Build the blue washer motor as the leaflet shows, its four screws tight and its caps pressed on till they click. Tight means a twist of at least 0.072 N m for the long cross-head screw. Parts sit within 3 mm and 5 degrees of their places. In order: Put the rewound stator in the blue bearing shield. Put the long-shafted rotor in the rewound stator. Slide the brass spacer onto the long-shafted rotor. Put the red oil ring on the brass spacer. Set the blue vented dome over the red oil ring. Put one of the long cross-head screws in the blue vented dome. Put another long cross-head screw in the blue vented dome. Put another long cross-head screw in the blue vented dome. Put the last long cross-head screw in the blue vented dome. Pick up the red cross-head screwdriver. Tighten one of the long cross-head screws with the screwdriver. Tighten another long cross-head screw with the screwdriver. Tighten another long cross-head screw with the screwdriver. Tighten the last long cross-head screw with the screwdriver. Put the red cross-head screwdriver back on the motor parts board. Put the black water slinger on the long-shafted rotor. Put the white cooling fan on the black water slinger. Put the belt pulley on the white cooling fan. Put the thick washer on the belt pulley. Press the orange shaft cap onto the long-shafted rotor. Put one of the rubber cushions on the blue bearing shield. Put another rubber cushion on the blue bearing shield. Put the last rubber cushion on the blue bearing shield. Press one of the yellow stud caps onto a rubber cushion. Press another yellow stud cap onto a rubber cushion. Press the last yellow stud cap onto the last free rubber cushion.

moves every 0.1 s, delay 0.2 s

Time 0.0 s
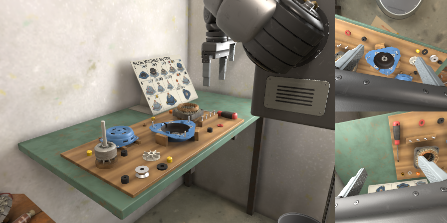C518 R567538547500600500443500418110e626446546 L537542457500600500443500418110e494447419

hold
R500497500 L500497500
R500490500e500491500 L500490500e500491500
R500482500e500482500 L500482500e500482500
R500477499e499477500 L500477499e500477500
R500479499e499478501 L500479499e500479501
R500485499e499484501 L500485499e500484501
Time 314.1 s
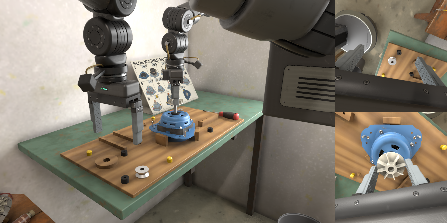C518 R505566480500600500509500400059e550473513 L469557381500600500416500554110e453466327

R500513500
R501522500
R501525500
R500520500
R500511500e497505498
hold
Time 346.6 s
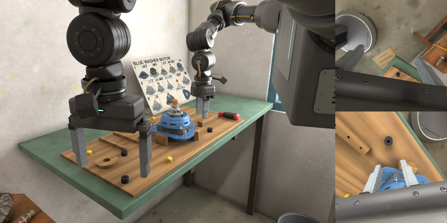C518 R536587491500600500536500407040e561488537 L474557346500600500404500528110e474466290

R510511504
R504504501
hold
hold
R500500500
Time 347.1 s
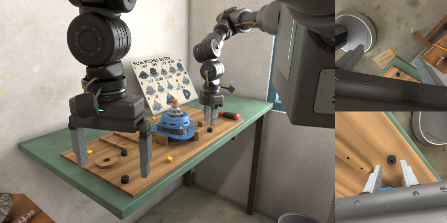C518 R541593493500600500536500407040e566493539 L474557346500600500404500528110e474466290

R500501500
R500505500
R501509499e501510500
R501514499e503518500
R501517500e502518499
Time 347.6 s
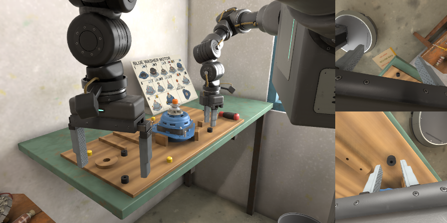C518 R541596492500600500536500407040e566495539 L474557346500600500404500528110e474466290

R501516501e500511499
R500511500e499506499
R500505499
hold
R500500500
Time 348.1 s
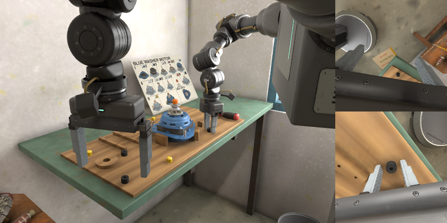C518 R541601493500600500536500407040e567501539 L474557347500600500404500528110e474466290

R500500500500500500492
hold
hold
R500500500500500500492
hold
R500500500500500500492
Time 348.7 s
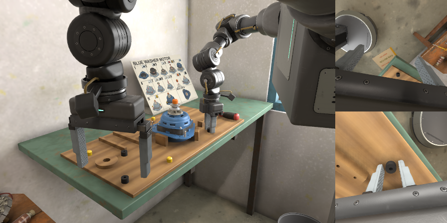C518 R541601493500600500536500407024e566501539 L474557347500600500404500528110e474466290

hold
hold
R500500500500500500492
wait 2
R496488501500498500500
R489475502500496500500
R478466503500493500500
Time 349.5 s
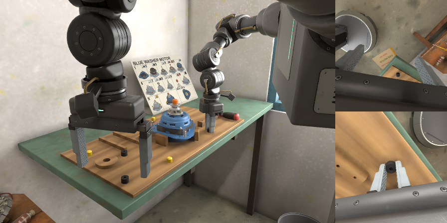C518 R541601493500600500536500407021e566500539 L474557347500600500404500528110e474466290

R470465504500489500500
R463467506500487500500
R461470506500486499500
R463476506500487499500e480480491
R466482505501488500500
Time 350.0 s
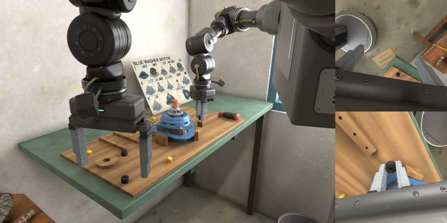C518 R526584495500600500553500415021e561489537 L474557346500600500404500528110e474466290

R479495503
R492505501500497501500
R500509501
R501507501
hold
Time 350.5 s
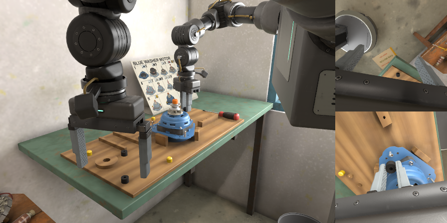C518 R516581496500600500563500422021e556486535 L474557346500600500404500528110e474466290

hold
hold
R502501501
R504503502
R507506504
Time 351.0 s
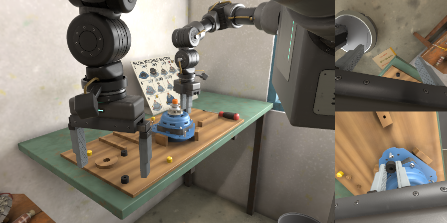C518 R517582496500600500563500422021e556487535 L474557346500600500404500528110e474466290

R507508504
R505508503
R502508501
R501506500
R500505500
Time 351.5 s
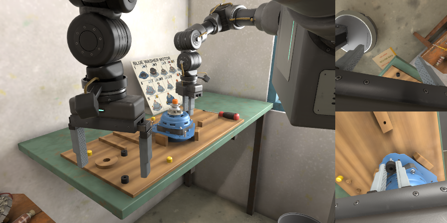C518 R519586498500600500563500422021e558490536 L474557347500600500404500528110e474466290

R500503500
R500502500
hold
hold
hold
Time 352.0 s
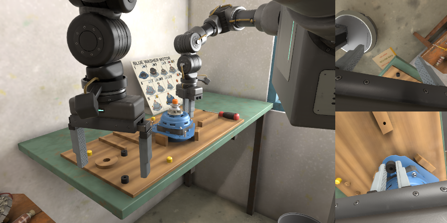C518 R519587498500600500563500422021e558491536 L474557347500600500404500528110e474466290

R500507500
R500514500
R501514500
R500508500
R500503500
